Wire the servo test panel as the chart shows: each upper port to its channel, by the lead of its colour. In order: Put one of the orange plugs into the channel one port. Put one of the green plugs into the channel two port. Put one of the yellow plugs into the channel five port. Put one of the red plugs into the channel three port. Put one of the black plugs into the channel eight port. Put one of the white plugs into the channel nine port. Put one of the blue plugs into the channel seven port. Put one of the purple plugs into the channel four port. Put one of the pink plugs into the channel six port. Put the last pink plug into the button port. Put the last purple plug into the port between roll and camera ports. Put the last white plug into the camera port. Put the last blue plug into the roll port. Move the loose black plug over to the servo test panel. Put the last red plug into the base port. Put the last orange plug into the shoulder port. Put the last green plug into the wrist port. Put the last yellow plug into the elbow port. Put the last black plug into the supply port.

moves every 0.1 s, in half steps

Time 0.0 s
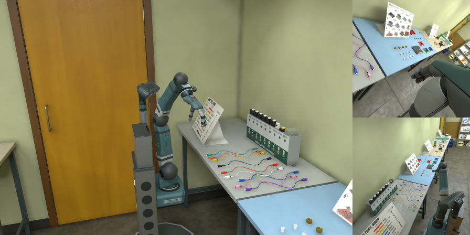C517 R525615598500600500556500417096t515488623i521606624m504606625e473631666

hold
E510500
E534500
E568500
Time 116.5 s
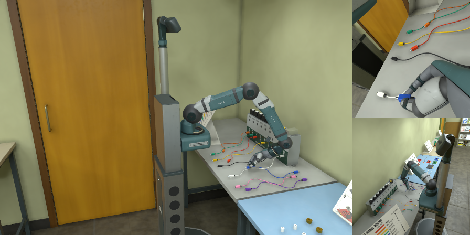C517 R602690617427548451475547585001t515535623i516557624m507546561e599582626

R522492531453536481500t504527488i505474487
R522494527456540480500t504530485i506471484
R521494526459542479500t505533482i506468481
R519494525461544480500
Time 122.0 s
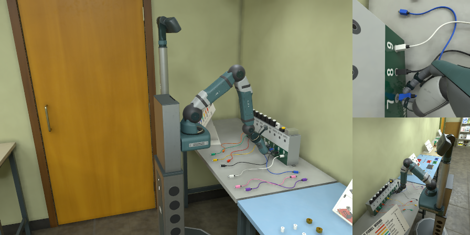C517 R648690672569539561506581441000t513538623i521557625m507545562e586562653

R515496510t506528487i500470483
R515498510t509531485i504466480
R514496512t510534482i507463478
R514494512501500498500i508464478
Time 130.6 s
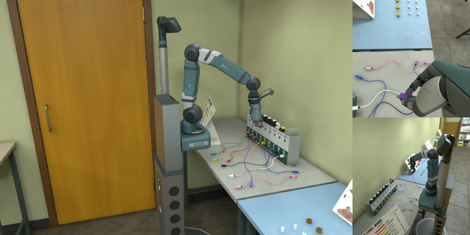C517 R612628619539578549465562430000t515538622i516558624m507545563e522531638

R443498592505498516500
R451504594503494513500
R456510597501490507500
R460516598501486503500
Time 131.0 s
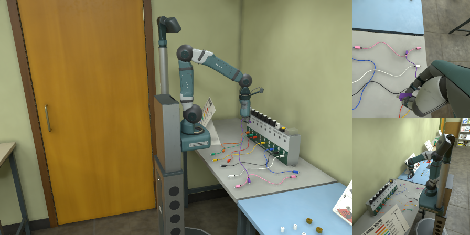C517 R601628640531579552462561430000t515538622i516558624m507545563e512532639

R466522599500484500500
R472526600502482496500t507532483
R480532599503482490500
R486538600504484487500
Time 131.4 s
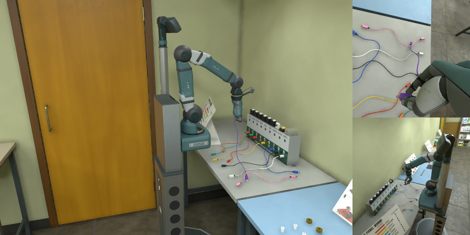C517 R594634661527578557473562427000t515538623i516558624m507545563e510532636

R495546600508486484500
R506554597511490483500
R513562591513494482500
R520568586516500481500
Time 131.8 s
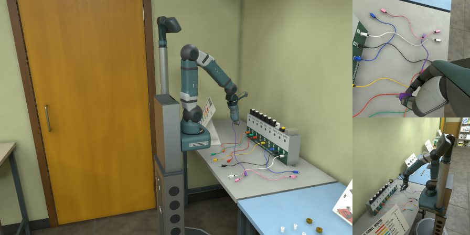C517 R596645681531570564486570430000t516538623i516558624m507545563e521531638

R529574577519504480500
R536578567519506480500
R542580559521510481500
R547582553522512482500
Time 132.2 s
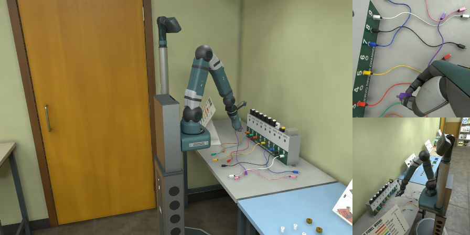C517 R604662695543556570493580440000t516538623i516558624m507545563e542535652

R553582546522512482500
R559580543521514484500
R564578538521514486500
R570576535519514485500
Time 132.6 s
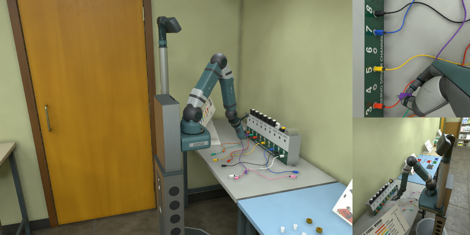C517 R618678705556539573498588453000t516538623i516558624m507545563e564549668

R568566529515512487500
R560550523512510490500
R548530515507508495500
R538516510504504497500
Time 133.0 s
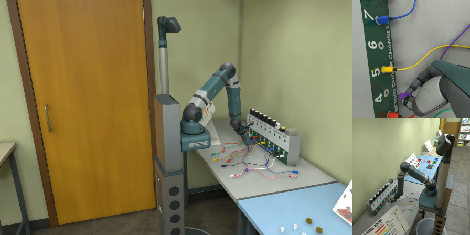C517 R631689711563529572501592462000t516538623i516558624m507545563e576562675

R522508504t505529486i506469483
R509502500t504522491i505475488m500500499
Rt503515495i503482493m500501498
Rt503512496i503485494m500500499
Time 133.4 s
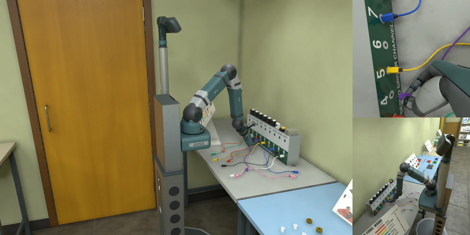C517 R634690711564528571502592462000t516537623i516558624m507545562e578564675

Rt503514495
Rt502514495m500499501
hold
hold
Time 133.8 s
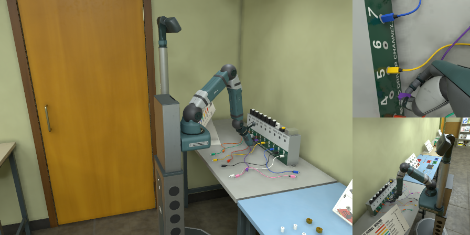C517 R634690711564528571502592462000t517536623i517558624m507545562e578564675

hold
hold
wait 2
R504500500
R511500501500502500500
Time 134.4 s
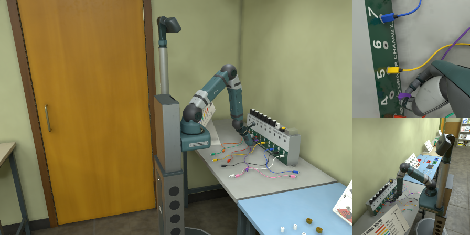C517 R634690711564528571502592462000t517536623i517558624m507545562e578564675

R513502502
R510502503
R510500503
R511500501t500516494i501486494
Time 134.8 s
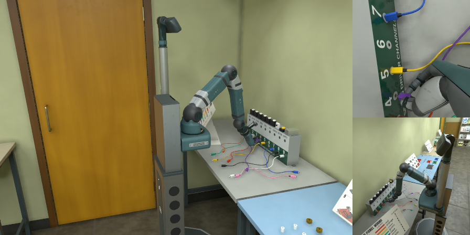C517 R636690712565528571501592462000t517536623i517558624m507545562e579565675

R513500502
R513500504t501520493i502482493
R513500504t503523490i504478490
R514498507t505526488i505475488
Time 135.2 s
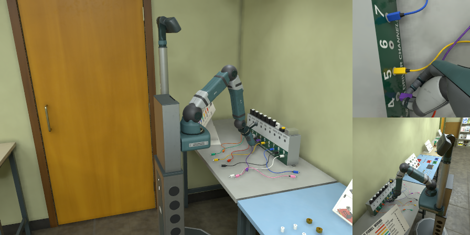C517 R638690712565529570501592462000t513538623i516558624m507545562e579565675

R516498508t506529486i506470485
R516496508t507532483i507467482
R515492510t507533482i507465480
R515492510501498498500t508533482
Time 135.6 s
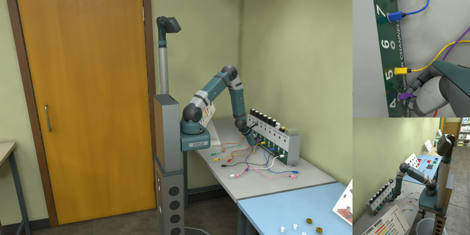C517 R639690712565529570500592461000t512539622i516559624m507545562e579565675

R515496510
R516498508
R517500506501500498500
R515504505
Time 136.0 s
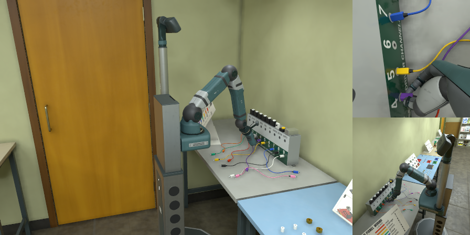C517 R640690712565530570501592461000t512539622i516559624m507545562e580565675

R513500506
hold
hold
R506500505t508530485i506468483m499500502
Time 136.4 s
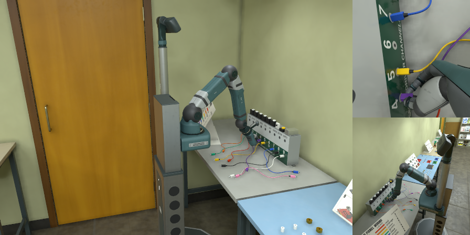C517 R640690712565529570501592461000t512539622i516558624m507545562e580565675

R503500504t506514495i503483493m499500504
R504502502t504494501i500502500m499499509
Rt503487502i498509501m500499506
Rt503486502i498511501
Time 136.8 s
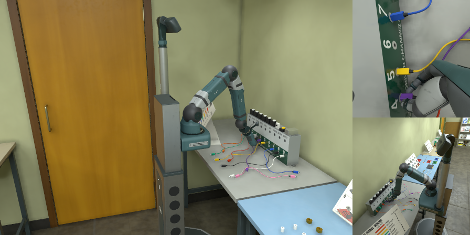C517 R640690712565529570501592461007t515531624i516563625m506544570e580566675

R502500501i498510501m500500502
Rt500496500i498506500m500500502
Rt499500500m500500502
R495498497t500496500i499507500m500500502
